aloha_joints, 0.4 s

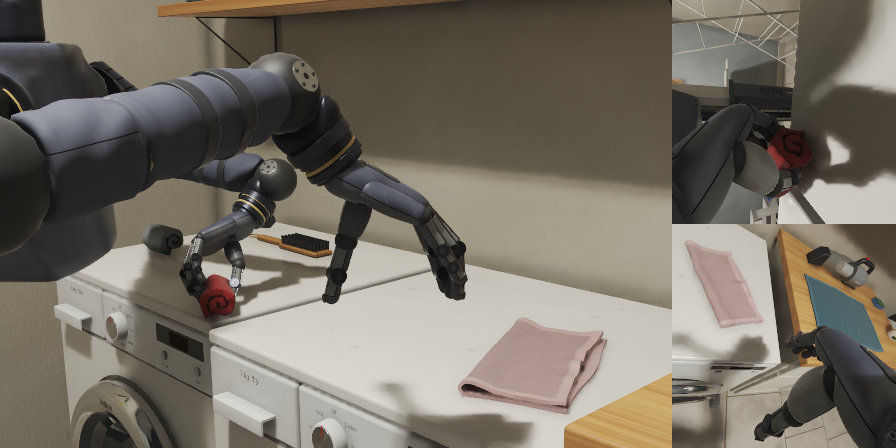R joints 87 61 -79 124 -114 72 -130, 501 -200 173, 0 0 -100, 96 26 0, 96, tips 16 -12 123, 21 106 124, 4 106 125, -13 107 122, -28 104 102. L joints -40 70 20 126 113 -97 -156, 209 294 26, 9 -58 -81, 99 16 0, 31, tips 16 -23 125, 21 -69 126, 4 -70 126, -13 -65 122, -27 -64 109. Torso joints 683. Camera 519 -1024 405, -8 98 -20, 100 8 -3
[-0.696, 1.221, 0.357, 2.206, 1.970, -1.692, -2.719, 0.32, 0.016, -0.023, 0.125, 0.021, -0.069, 0.126, 0.004, -0.070, 0.126, -0.013, -0.065, 0.122, -0.027, -0.064, 0.109, 1.515, 1.073, -1.384, 2.162, -1.996, 1.262, -2.274, 1.00, 0.016, -0.012, 0.123, 0.021, 0.106, 0.124, 0.004, 0.106, 0.125, -0.013, 0.107, 0.122, -0.028, 0.104, 0.102, 0.683]

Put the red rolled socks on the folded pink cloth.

[-0.696, 1.222, 0.356, 2.206, 1.970, -1.691, -2.719, 0.19, 0.016, -0.032, 0.123, 0.021, -0.063, 0.124, 0.004, -0.067, 0.125, -0.012, -0.063, 0.121, -0.027, -0.064, 0.109, 1.515, 1.073, -1.384, 2.162, -1.996, 1.262, -2.273, 1.00, 0.016, -0.012, 0.123, 0.022, 0.106, 0.124, 0.004, 0.106, 0.125, -0.013, 0.107, 0.122, -0.028, 0.105, 0.102, 0.683]
